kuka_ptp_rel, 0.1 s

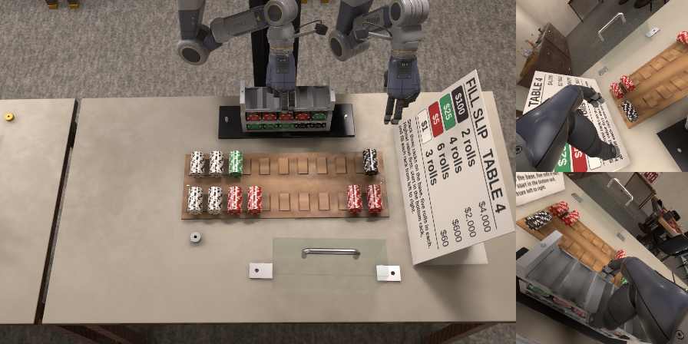R joints -7 7 -67 120 -31 -108 60, 272 31 135, 0 0 -100, 100 1 0, 69, tips 16 6 124, 24 90 125, 7 90 125, -10 42 56, -22 42 51. L joints 10 8 21 137 17 -111 -21, 349 285 212, 0 0 -100, -100 0 0, 82, tips 15 2 125, 24 -95 125, 7 -95 125, -10 -40 66, -21 -39 60. Torso joints 683. Base. Camera 1061 -5 1303, -43 -3 -90, -1 100 -3

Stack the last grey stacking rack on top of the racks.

R: PTP_REL {A1 0.45, A2 -0.74, A3 0.01, A4 -0.08, A5 -0.48, A6 0.73, A7 -0.42}
R: GRIP(53.9)
L: PTP_REL {A1 -0.05, A2 0.01, A3 -0.04, A4 0.04, A5 -0.05, A6 -0.03, A7 0.06}
L: GRIP(82.2)
